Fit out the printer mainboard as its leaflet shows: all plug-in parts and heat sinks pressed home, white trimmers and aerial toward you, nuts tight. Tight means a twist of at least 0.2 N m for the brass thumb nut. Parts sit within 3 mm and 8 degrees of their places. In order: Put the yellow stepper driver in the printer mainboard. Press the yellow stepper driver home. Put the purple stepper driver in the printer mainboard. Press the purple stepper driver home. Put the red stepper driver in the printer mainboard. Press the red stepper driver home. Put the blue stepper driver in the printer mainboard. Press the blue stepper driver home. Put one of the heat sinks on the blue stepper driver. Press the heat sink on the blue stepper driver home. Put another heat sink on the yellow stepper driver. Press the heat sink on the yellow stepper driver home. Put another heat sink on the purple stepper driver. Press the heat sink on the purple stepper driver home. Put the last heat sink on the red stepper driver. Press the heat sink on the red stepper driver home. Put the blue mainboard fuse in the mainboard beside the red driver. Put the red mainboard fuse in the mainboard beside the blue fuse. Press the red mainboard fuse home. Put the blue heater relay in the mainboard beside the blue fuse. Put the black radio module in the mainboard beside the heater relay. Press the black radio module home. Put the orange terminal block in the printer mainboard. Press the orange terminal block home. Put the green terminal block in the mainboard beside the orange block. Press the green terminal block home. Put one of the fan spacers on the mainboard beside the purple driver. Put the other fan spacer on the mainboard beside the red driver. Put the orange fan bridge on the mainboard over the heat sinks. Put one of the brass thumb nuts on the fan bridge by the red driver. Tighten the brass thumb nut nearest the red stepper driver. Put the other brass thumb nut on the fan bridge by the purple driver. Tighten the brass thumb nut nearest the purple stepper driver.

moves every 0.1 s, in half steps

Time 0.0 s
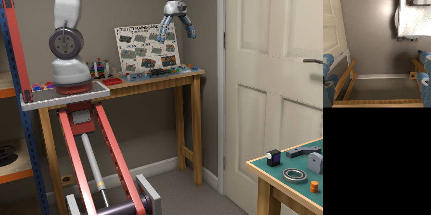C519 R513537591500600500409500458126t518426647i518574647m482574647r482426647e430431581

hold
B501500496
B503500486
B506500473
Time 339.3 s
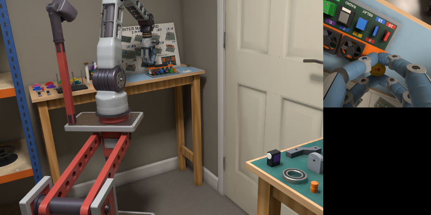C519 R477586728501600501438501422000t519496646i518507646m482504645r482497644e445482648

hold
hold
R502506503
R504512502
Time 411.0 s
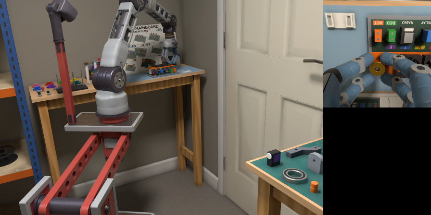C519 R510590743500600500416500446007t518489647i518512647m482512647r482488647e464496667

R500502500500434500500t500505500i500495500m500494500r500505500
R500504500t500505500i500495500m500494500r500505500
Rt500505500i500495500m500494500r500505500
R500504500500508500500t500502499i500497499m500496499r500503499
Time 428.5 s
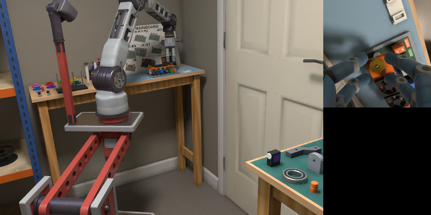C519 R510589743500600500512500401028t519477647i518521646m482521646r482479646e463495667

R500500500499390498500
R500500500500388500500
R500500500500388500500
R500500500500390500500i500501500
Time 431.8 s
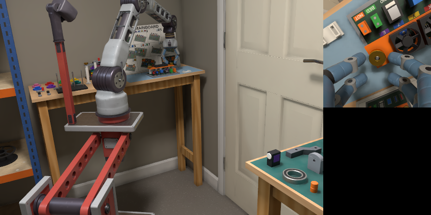C519 R511591748500600500400500505033t519476647i518525647m482525647r482476646e465498671

hold
hold
Rt500503499i500498500m500498500r500501500
Rt500506499i500495500m500495500r500505500
hold
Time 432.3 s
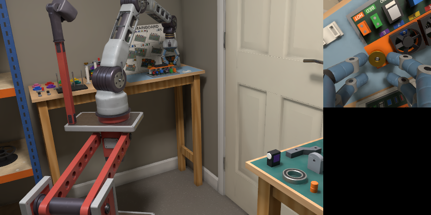C519 R511592748500600500400500505025t519480646i518521647m482522647r482478646e465498671

Rt500504500i500495500m500495500r500505500
Rt500499500i500498500m500495500r500505500
Ri500500499m500495500r500505500
Rm500495500r500505500
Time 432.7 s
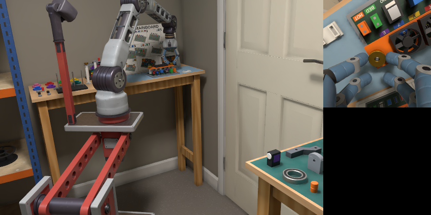C519 R511592748500600500400500505025t519480646i518520647m482516647r482484646e465498671

Rm500495500r500505500
Rt500499500i500501500m500495500r500505500
Rm500495500r500505500
Rm500495500r500505500
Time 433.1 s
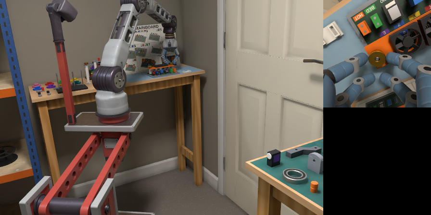C519 R511592748500600500400500505027t519479646i518521646m482510647r482490647e465498671

Rm500495500r500505500
Rm500495500r500505500
Rt500505499i500493498m500493497r500507497
Rt500517494i500476491m500478487r500522487
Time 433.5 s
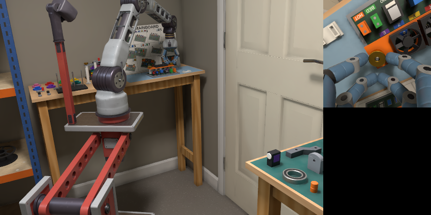C519 R511592748500600500400500505022t519481646i518519646m482506646r482494646e465498671

Rt500501501i500501501m500497500r500503500
Rt500505498i500491497m500489495r500511495
Rt500517493i500475489m500474485r500526485
Rt500527485i500461477m500462471r500538471
Rt500527486i500461477m500461471r500538471
Rt500527486i500461477m500461471r500538471
hold
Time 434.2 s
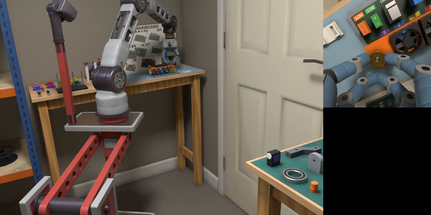C519 R511592748500600500400500505019t519483645i518518645m482505646r482495646e465498671

R500500500499504498500
R503500501499516498500
R504498500500530500500
R506498499501536502500
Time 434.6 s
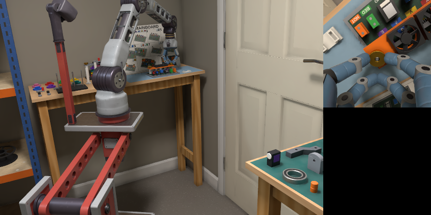C519 R511592747500600500402500520019t519483645i518518645m482505646r482495646e465498671

R506500499500538500500
R506500499500538500500
R505498497500538500500
R505498497500538500500
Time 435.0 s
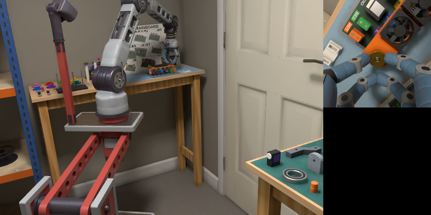C519 R513592747500600500411500546019t518483645i518518645m482505646r482495646e466498671

R505500497500538500500
R505500497500538500500
R505498497500538500500
R505498497500538500500
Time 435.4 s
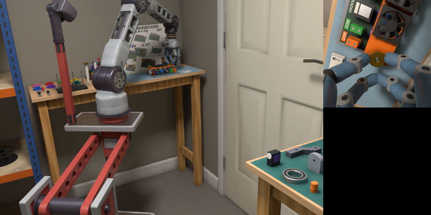C519 R513592746500600500428500569019t518483645i518518645m482505646r482495646e466498670

R505500497500534500500
R504500500500522500500
hold
hold
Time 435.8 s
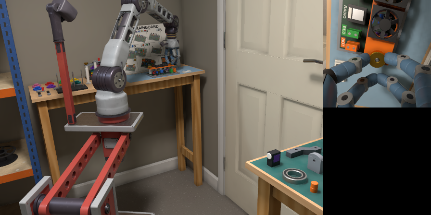C519 R514592746500600500437500578019t518483645i518518645m482505646r482495646e466498670

R506500501502514499500
R507500500502526499500
R505500497500530500500
R505500497500528500500
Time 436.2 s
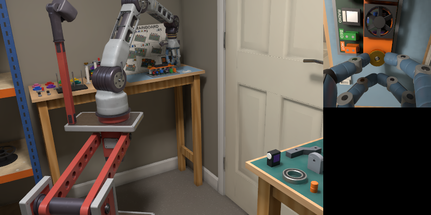C519 R515592745500600500452500588019t518483645i518518645m482505646r482495646e466498670

R503500498500518500500
hold
hold
R501500497500514500500
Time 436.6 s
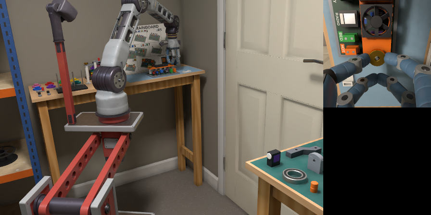C519 R515592745500600500457500590019t518483645i518518645m482505646r482495646e466498670

R501500494500528500500
R501500494500532500500
R501500494500530500500
R501500497500518500500
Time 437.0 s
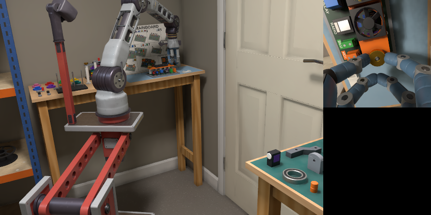C519 R515592744500600500477500597019t518483645i518518645m482505646r482495646e466497669

hold
hold
R501500497500516500500i499461477
R500500496500528500500i499461477
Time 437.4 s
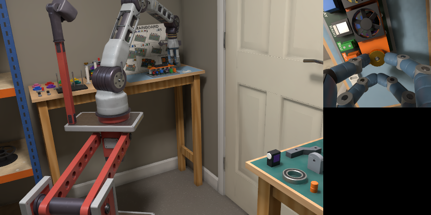C519 R515592744500600500485500599019t517483645i518518645m482505646r482495646e466497669

R500500496500532500500i499461477
R500500496500530500500i498461477
R498500497500520500500i498461477
R499500498i498461476
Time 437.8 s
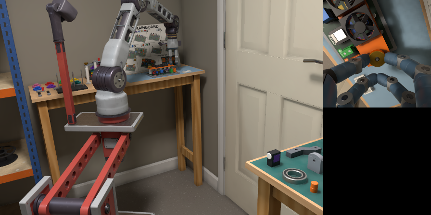C519 R515592743501600500501500600019t517483645i518518645m482505646r482495646e466497668

Ri498461477
Ri498461477
Rt501520490i498469484m500469480r500531480
Rt500507498i499488497m500488495r500511495
Rt500499500i500500501m500500501r500500501
Ri500501500m500500499r500499500
Rm500500499
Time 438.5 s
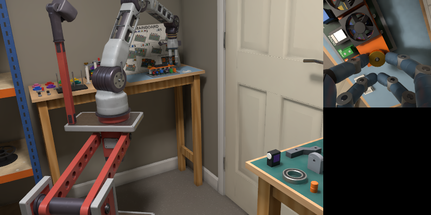C519 R515592743500600500501500600023t517481646i518520647m482507647r482493647e466497668

Rt501500500i500500499m500500499r500500499
Rt500498499i500502499m500502499r500498499
Rt501492500i500506500m500508500r500492500
Rt501490500i500509500m500512500r500488500
Rt501494501i500506500m500514500r500486500
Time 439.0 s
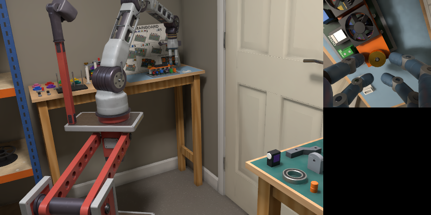C519 R515592743501600500502500600039t518473646i518527646m482516646r482484646e466497668

Rt500499501i500502500m500511500r500489500
Rt500502501i500498501
hold
Rt500502500i500497500
Rt500502500i500497500
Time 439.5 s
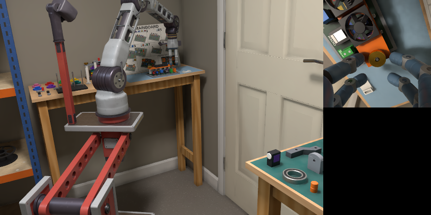C519 R515592743501600500502500600036t518474647i518526647m482524646r482476646e466497668

hold
hold
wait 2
R500490500
R500482500500494500500
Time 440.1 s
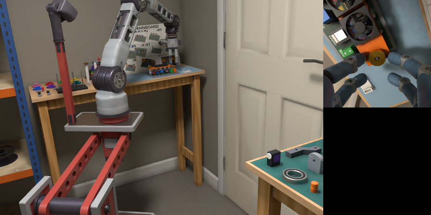C519 R515590743501600500501500600033t518476647i518524647m482524646r482476646e466497668

R500486500500458500500
R500496500500420500500
R500500500500402500500
R500500500500398500500
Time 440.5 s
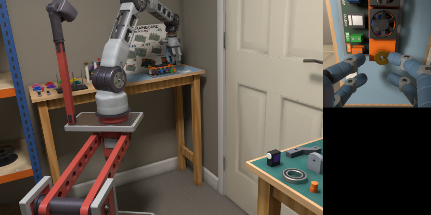C519 R515589743500600500445500584033t518476647i518524647m482524646r482476646e465496667

R500500500500398500500
R500500500499398498500
R500500500499398498500
R500502500499406498500
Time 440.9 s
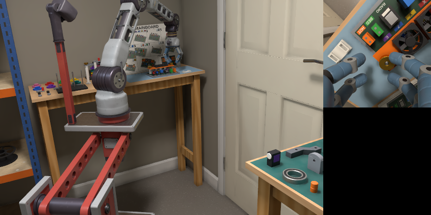C519 R515589743500600500403500523034t518476647i518525647m482524646r482476646e465496668

R496502505500442500500i500497499
R490502511500478500500
R488500515i500499500
R488500515i500501500
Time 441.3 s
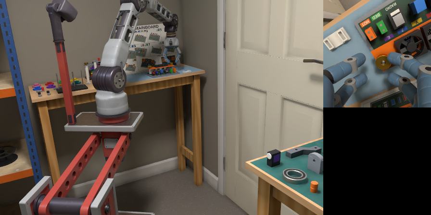C519 R513589745500600500400500506032t518476647i518524646m482524646r482476646e465497669

R488502515500500500500i500501500
R487502513
R491500508
hold
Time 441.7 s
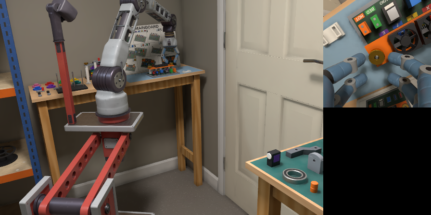C519 R511589747500600500400500505033t518476647i518524646m482524646r482476646e464497670

hold
R501506502
R501510502
R501510502
R502508499
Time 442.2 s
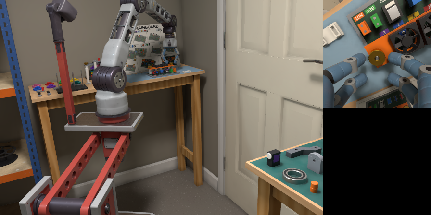C519 R511591748500600500400500505033t518476647i518524646m482524646r482476646e465498671

hold
R500502500
Rt500502500i500499500m500499500r500501500
Rt500505500i500496500m500496500r500504500
hold
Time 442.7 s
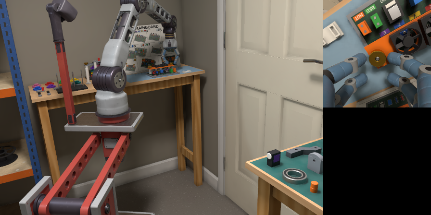C519 R511592748500600500400500505029t518478647i518523646m482523646r482477646e465498671

Rt500505500i500496500m500496500r500504500
Rt500505500i500496500m500496500r500504500
Rt501500500i500501500m500496500r500504500
Rm500496500r500504500
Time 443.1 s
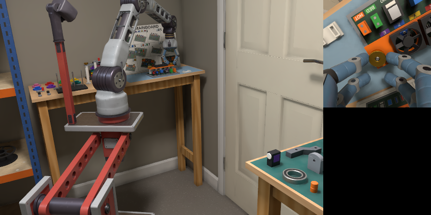C519 R511592748500600500400500505024t518481647i518521647m482518646r482482646e465498671

Rt500499499m500496500r500504500
Rm500496500r500504500
Rm500496500r500504500
Rm500496500r500504500
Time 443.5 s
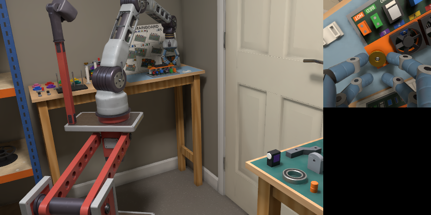C519 R511592748500600500400500505026t518480646i518522646m482514646r482486646e465498671

Rt500499500m500496500r500504500
Rm500496500r500504500
Rm500496500r500504500
Rm500496500r500504500
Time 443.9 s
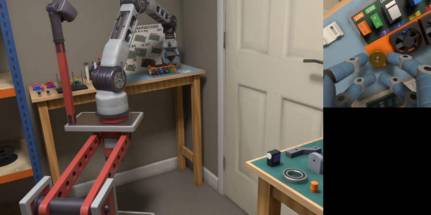C519 R511592748500600500400500505027t518479646i518522646m482509646r482491646e465498671

Rm500496500r500504500
Rt500504499i500493498m500494497r500506497
Rt500516494i500477491m500479488r500521488
Rt500501500i500501500m500497500r500503500
Rt500506498i500489497m500489495r500511495
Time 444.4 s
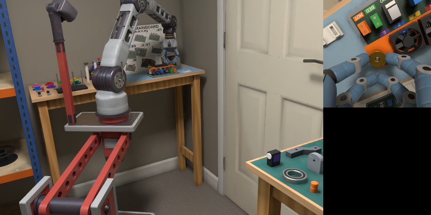C519 R511592748500600500400500506023t518481646i518520646m482506646r482494646e465498671

Rt500517492i500473488m500474484r500526484
Rt500528486i500460477m500462471r500538471
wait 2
R501498502500502500500
R503498501500514500500i500461477
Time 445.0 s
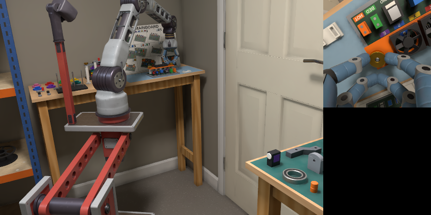C519 R511592747500600500400500506019t519483645i518518645m482505645r482495645e465498671

R506500501500530500500
R507500500500536500500t500524488i500464480m500466476r500534476
R506498499500536500500t500518492i500472487m500473483r500527483
R505498497500538500500t500519491i500470485m500471481r500529481
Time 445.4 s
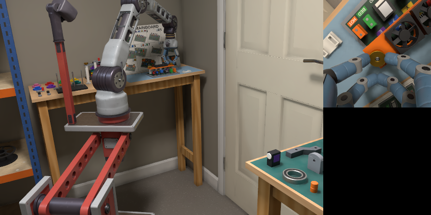C519 R512592747500600500404500530019t518483645i518518646m482505645r482495645e465498671

R505500497500538500500t501522489i500466482m500467478r500533478
R505500497500538500500t501525487i500462479m500464474r500536474
R505500497500536500500t501526486i500461477m500463472r500537472
R503500498500522500500
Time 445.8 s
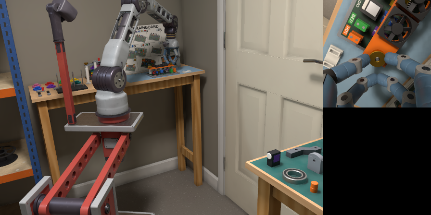C519 R513592747500600500416500554019t517483645i518518645m482505645r482495645e466498671

hold
hold
hold
R501500497500514500500
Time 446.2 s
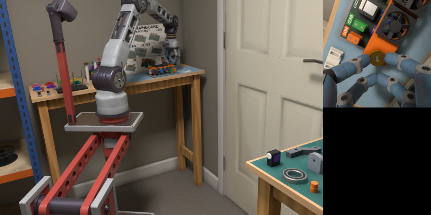C519 R513592747500600500418500558019t517484645i518518645m482505645r482495645e466498671

R502500496500528500500
R500500493498532501500
R500500493498530501500
R499500494500518500500
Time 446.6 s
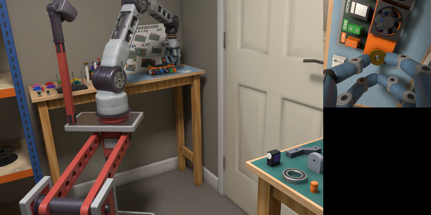C519 R514592746500600500433500574018t517484645i518518645m482505645r482495645e466498671

hold
Rt502525487i499461477m500463473r500537473
R498500497498502501500i498461477
Ri498461477
